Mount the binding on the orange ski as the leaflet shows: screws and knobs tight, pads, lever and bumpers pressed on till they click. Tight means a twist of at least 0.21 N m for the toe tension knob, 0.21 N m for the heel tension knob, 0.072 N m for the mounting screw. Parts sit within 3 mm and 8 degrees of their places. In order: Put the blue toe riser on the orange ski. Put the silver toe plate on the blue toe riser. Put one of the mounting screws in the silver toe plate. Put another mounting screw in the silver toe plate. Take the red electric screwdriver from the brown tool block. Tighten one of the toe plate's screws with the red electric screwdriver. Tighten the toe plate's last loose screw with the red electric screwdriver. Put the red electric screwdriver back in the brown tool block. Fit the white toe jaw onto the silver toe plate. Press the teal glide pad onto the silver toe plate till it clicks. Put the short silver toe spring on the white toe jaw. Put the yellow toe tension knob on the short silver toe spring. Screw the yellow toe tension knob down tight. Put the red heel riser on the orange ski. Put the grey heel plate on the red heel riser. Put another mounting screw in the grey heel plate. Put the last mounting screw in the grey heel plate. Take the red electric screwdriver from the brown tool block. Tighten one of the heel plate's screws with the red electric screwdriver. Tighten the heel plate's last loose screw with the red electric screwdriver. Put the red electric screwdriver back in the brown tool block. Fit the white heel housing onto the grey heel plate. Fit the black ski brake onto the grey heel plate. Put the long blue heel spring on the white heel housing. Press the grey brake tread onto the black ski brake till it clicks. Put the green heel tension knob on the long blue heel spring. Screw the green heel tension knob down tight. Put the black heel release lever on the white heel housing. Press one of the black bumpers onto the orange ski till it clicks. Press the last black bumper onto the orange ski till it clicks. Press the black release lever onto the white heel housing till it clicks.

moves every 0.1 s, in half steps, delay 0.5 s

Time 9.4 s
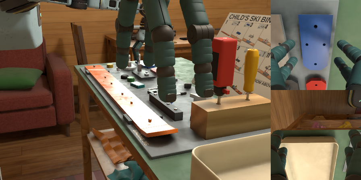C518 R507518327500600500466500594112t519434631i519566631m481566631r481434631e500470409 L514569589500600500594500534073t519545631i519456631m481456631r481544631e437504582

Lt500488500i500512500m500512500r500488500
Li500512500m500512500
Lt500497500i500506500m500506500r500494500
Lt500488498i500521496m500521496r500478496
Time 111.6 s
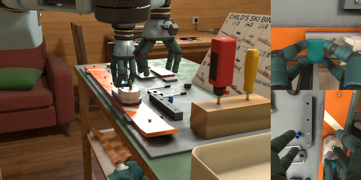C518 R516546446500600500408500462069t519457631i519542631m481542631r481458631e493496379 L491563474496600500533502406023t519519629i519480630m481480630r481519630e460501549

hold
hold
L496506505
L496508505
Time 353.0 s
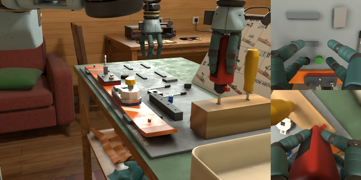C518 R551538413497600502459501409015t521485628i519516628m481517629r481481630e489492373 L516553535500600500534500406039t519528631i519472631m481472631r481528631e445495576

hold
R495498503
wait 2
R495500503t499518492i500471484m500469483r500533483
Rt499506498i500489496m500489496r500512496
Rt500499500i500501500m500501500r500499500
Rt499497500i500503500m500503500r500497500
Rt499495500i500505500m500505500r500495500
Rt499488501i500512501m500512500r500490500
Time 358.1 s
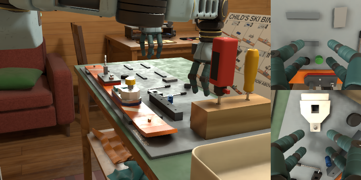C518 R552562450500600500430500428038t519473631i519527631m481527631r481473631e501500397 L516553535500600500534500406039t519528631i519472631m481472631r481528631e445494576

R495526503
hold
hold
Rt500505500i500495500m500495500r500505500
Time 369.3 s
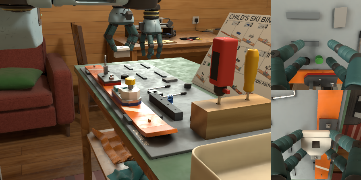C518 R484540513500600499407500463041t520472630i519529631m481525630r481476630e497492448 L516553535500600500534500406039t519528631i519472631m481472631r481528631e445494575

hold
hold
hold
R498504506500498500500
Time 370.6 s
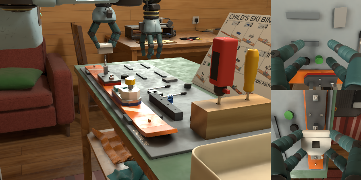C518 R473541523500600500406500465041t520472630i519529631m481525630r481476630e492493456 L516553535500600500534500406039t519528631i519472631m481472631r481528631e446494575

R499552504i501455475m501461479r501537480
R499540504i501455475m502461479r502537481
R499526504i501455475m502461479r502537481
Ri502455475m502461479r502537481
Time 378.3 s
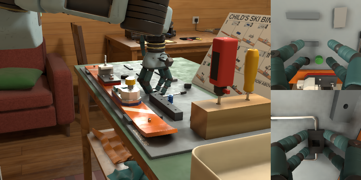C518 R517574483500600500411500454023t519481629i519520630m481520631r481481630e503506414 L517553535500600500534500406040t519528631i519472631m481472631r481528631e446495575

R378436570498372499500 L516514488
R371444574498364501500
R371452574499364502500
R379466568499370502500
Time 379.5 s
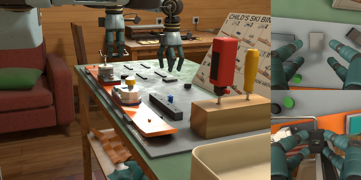C518 R482547503501600499524499403023t519481629i519520630m481520631r481481630e501494436 L534563525499600500541500409045t519531631i519469631m481469631r481531631e459500552

R499506504
hold
Rt500527487i500457471m500457471
hold
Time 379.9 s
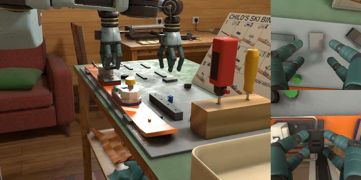C518 R479558504500600500534500406023t519481629i519520630m481520631r481481630e501500438 L535563525499600500541500409045t519531631i519469631m481469631r481531631e459500552

hold
R498506506
R498510506
R498512506
R498514506
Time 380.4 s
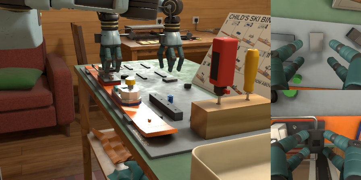C518 R479559505500600500534500406023t519481629i519520630m481520631r481481630e501500438 L534563525499600500541500409045t519531631i519469631m481469631r481531631e459500552

R499514504
R499516504
R499518504
R499522504
R499524504
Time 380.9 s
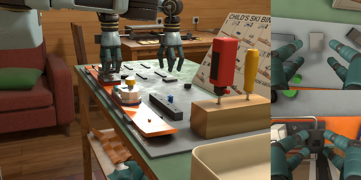C518 R479560505500600500534500406023t519481629i519520630m481520631r481481630e500501438 L534563525499600500541500409045t519531631i519469631m481469631r481531631e459500552

R499522504
R499518504
hold
R499508504
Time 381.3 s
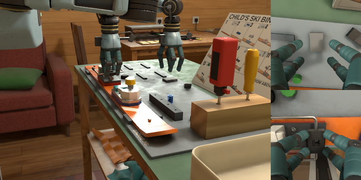C518 R479563505500600500534500406023t519481629i519520630m481520631r481481630e500502438 L534563525499600500541500409045t519531631i519469631m481469631r481531631e459500552

hold
Rt500526488
hold
hold
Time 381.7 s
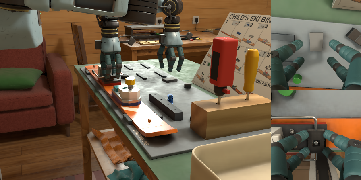C518 R479566505500600500534500406023t519481629i519520630m481520631r481481630e500503438 L534563525499600500541500409045t519531631i519469631m481469631r481531631e459500552

R499506504
R499510504
R499512504
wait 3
R499502504t500514495i500475489m500475489r500523490 L479494513
Rt500501500i500501500m500501500r500501500 L461484524
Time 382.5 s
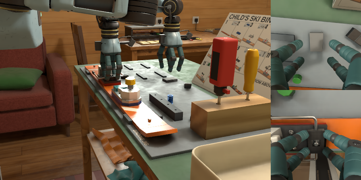C518 R479566505500600500534500406023t519481629i519520630m481520630r481481630e500504438 L534563525499600500541500409045t519531631i519469631m481469631r481531631e459500553

Rt500498500i500502500m500502500r500498500 L435470543
R499496504500502500500t500496500i500504500m500504500r500496500 L411458559
R502476501500508500500t500496500i500503500m500504500r500496500 L393450570
R510452495500518500500t500497500i500503500 L385446576
R530446478502550499500t500498500i500503500m500503500r500496500e524468420 L382446577
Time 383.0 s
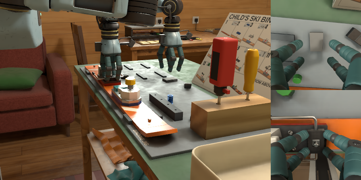C518 R479567505500600500534500406024t519481629i519520630m481520630r481481630e500504438 L534563525499600500541500409045t519531631i519469631m481469631r481531631e459500553

R554454460503586497500t500498501i500499500m500499500r500500501 L387450574
R571472444506616495500t500504500i500492498m500492498r500508498 L406458561
R582488435507632496500t500501501i500498500m500498500r500501500 L427470547
R588498431509638497500t500507499i500488497m500488497r500512497 L455482530
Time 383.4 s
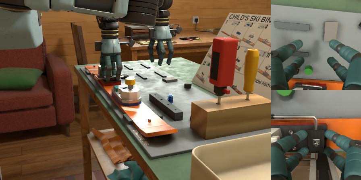C518 R479566505500600500533500406031t519477630i519524631m481524631r481477631e500503438 L523557532501600500541500409045t519531631i519469631m481469631r481531631e451497569

R589502429511642497500t500499501i500503501m500502501r500497501
R589504429513642498500i500503501 L488498511
R588504431515644500500
R588504431516644501500 L495502503500500500500
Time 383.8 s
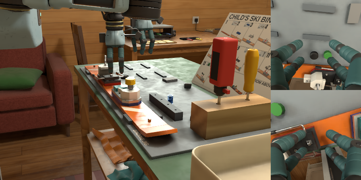C518 R487558498502600503488503401030t519476630i519522630m481523630r481478630e503499427 L505548544501600500541500409045t519531631i519469631m481469631r481531631e433493586

R588504431518644503500
R589504429518642503500e473502383 L497502503
R587504428520642504500e469498388 L497502503
R586504430522640504500
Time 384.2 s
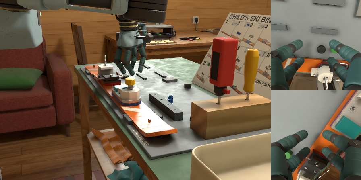C518 R500558488506600506430508429027t519477631i519521630m481521630r481479630e504500415 L502546547500600500541500409045t519531631i519469631m481469631r481531631e431492587

R583504433524634505500
R569504444520614504500
R553504458516588503500
R533502474510556503500
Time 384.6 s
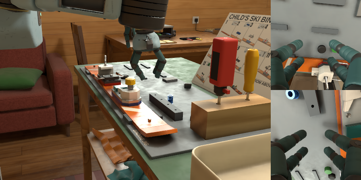C518 R515558476511599509401510509031t519476631i519524631m481523631r481476631e501501399 L501546547500600500541500409045t519531631i519469631m481469631r481531631e430492587

hold
hold
hold
hold
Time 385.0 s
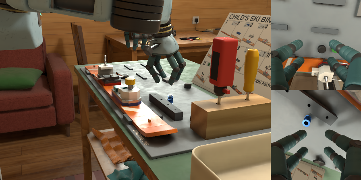C518 R527559466515598511425504566032t519476631i519524631m481524631r481476631e499502391 L501546547500600500541500409045t519531631i519469631m481469631r481531631e430492587

hold
R497518503
R496534505
R496548505
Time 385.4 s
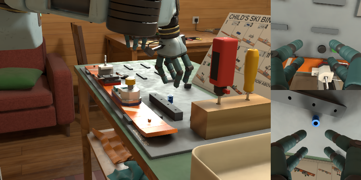C518 R531559463517598512443500582032t519476631i519524631m481524631r481476631e498502389 L501546547500600500542500409045t519531631i519469631m481469631r481531631e430492587

R495554503
R495550503
R495542503
R497528503
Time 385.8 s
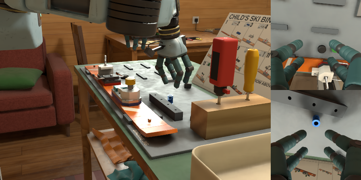C518 R531560463517598512443500582032t519476631i519524631m481524631r481476631e497503389 L501546547500600500542500409045t519531631i519469631m481469631r481531631e430492587

hold
hold
Rt500505500i500495500m500495500r500505500
hold
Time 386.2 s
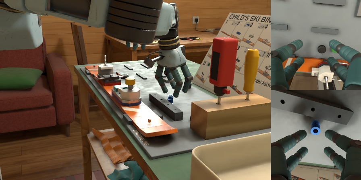C518 R531567463517598511443500582032t519476631i519524631m481524631r481476631e497505389 L501546547500600500541500409045t519531631i519469631m481469631r481531631e430492587

R498504501t500505500r500505500
Rt500506500i500495500m500495500r500505500
Rt500505500i500495500m500496500r500505500
R497502503t500505500m500496500r500505500
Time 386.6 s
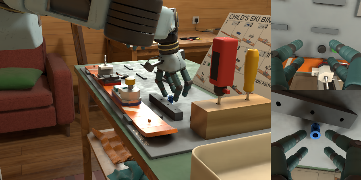C518 R531570463517598512443500582031t519476631i519524631m481524631r481476631e497506389 L501546547500600500541500409045t519531631i519469631m481469631r481531631e430492587

Rt500506500i500495500m500496500r500505500
Rt500501500i500501500m500496500r500505500
Rt500500499m500496500r500505500
Rm500496500r500505500
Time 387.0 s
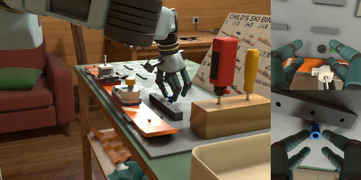C518 R531570463517598512443500582019t519483631i519518631m481518631r481482631e497507389 L501546547500600500542500409045t519531631i519469631m481469631r481531631e430492587

Rm500496500r500505500
Ri500499500m500496500r500505500
Rm500496500r500505500
Rm500496500
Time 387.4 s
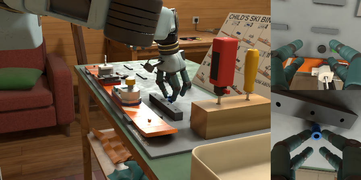C518 R531570463517598512443500582016t519486632i519517632m481513631r481488631e497507389 L501546547500600500541500409045t519531631i519469631m481469631r481531631e430492587

Rm500495500
Rt500504499i500493498m500495498r500506497
Rt500508497i500487495m500489494r500512494
Rt500510496i500483493m500485491r500516491
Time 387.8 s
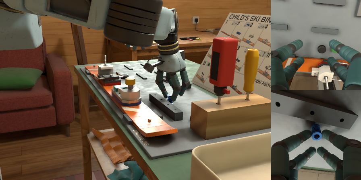C518 R531570463517598512443500582017t519485631i519518631m481509631r481493631e497507389 L501546547500600500542500409045t519531631i519469631m481469631r481531631e430492587

hold
Rt500510497r500516492
Ri500485494
Rt500510496
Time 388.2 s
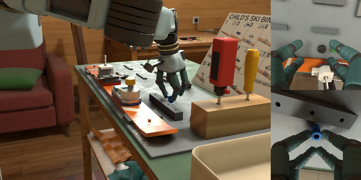C518 R531570463517598512443500582015t519486631i519516631m481507631r481494631e497507389 L501546547500600500542500409045t519531631i519469631m481469631r481531631e430492587

hold
R497498503
R497486503
R493470508500496500500
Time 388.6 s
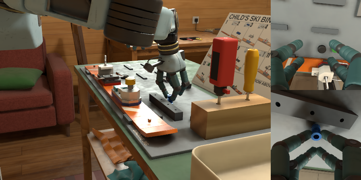C518 R531570463517598512443500582012t519487631i519515630m481507630r481496631e497507389 L501546547500600500541500409045t519531631i519469631m481469631r481531631e430492587

R475452526500486500500
R453442551498472501500
R427442580495456503500e511478518
R406450601494444505500
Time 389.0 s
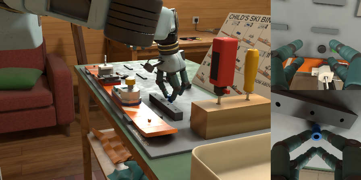C518 R531569463517598512443500582012t519487630i519515631m481507630r481496631e497506389 L501546547500600500542500409045t519531631i519469631m481469631r481531631e430492587

R394458614494436505500
R389462619497432503500
R388462621499430504500
R388462621499430502500
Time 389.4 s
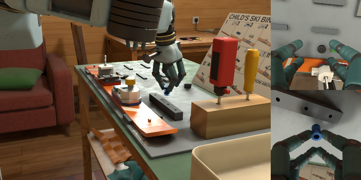C518 R526561469515598513434501575012t519487630i519515631m481507630r481496631e499504393 L501546547500600500542500409045t519531631i519469631m481469631r481531631e430492587

R385462622501430502500
R385462622501428502500
R385462622503428503500
R388462621504430501500
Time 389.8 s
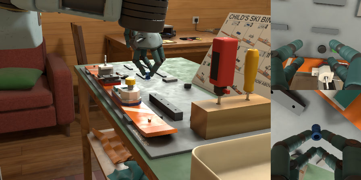C518 R512556484510599514414501552012t519487630i519515631m481507630r481496631e502502404 L501546547500600500542500409045t519531631i519469631m481469631r481531631e430492587

R391464617506432502500
R397466611508436500500
R415472593508448500500
R434478572506460500500
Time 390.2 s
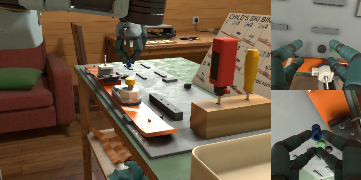C518 R494549503503599516401500516012t519487630i519515631m481507630r481496631e503501422 L501546547500600500541500409045t519531631i519469631m481469631r481531631e430492587

R461488547504476501500
R479494527
hold
hold
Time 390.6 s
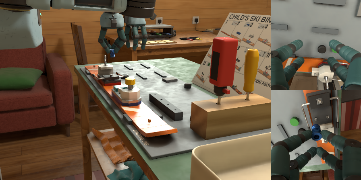C518 R476543522495598518403500477012t519488630i519515631m481507630r481496631e498498445 L501546547500600500542500409045t519531631i519469631m481469631r481531631e431492587

hold
hold
R499504502501500502500
R502508501503500505500
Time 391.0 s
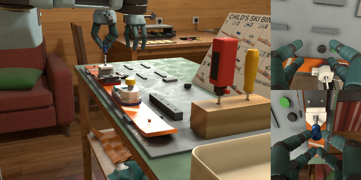C518 R471541528493598519406500467012t519488630i519515631m481507630r481496631e495497451 L501546547500600500542500409045t519531631i519469631m481469631r481531631e431492587

R502512501
R501514502501500504500
R501514504
R501514504
R499518504
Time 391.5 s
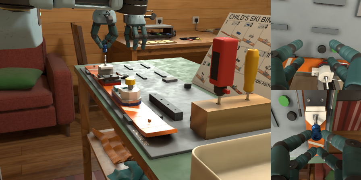C518 R471541528492598520406499467012t519488630i519515631m481507630r481496631e496498450 L501546547500600500541500409045t519531631i519469631m481469631r481531631e431492587

R499520504
R499518504
hold
hold
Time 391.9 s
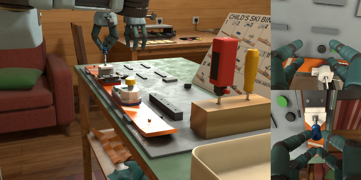C518 R471543527490597520406497467012t519488630i519515631m481507630r481496631e496499449 L501546547500600500542500409045t519531631i519469631m481469631r481531631e431492587

hold
hold
R498518506
R499532504
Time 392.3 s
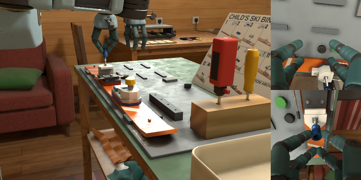C518 R472546527490597520406497467012t519488630i519515631m481507630r481496631e496500449 L501546547500600500542500409045t519531631i519469631m481469631r481531631e431492587

R499542504
R499540504
R499536504
R499528504
R499520504
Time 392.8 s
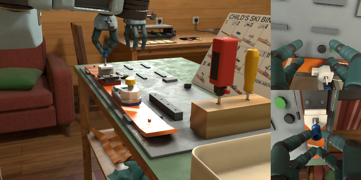C518 R472548527490597520406497467012t519488630i519515631m481507630r481496631e496501449 L501546547500600500542500409045t519531631i519469631m481469631r481531631e431492587

hold
hold
hold
hold
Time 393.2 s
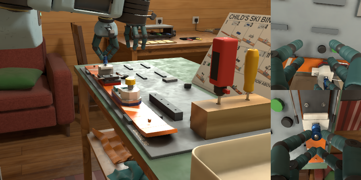C518 R472553527490597520406497467012t519488630i519515631m481507630r481496631e496504449 L501546547500600500541500409045t519531631i519469631m481469631r481531631e431492587

Rt500505498i500492497m500492496r500508496
Rt500500501i500501500m500499500r500499500
Rt500498500i500502500m500502500r500498500
Rt500496500i500504500m500504500r500496500
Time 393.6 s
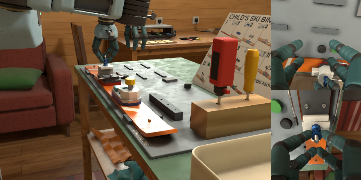C518 R472554527490597520406497467012t519487630i519515631m481507630r481496631e496505448 L501546547500600500542500409045t519531631i519469631m481469631r481531631e431492587

R498502506t500490500i500509500m500513500r500486500
Rt500490500i500509500r500485500
Rt500495500i500504500m500510500
Ri500499500m500506500
R499502504
hold
L506506495
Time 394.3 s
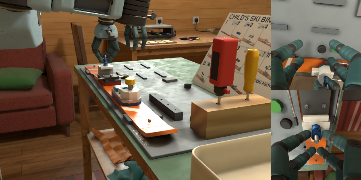C518 R472554527490597520406497467021t519483631i519519631m481511631r481491631e495505448 L501546547500600500541500409045t519531631i519469631m481469631r481531631e431492587

L521514486
R502490501 L545526470
R506468495 L570538455
R521450473 L591548440
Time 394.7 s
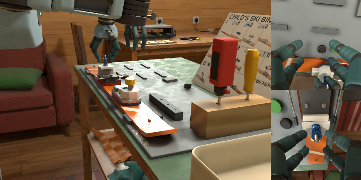C518 R472554527490597520406497467029t519478631i519523631m481522631r481479631e495504448 L501546547500600500542500409045t519531631i519469631m481469631r481531631e431492587

R545442441 L605554431
R568442408 L608558426
R581448385 L606558426
R588452374 L591552434
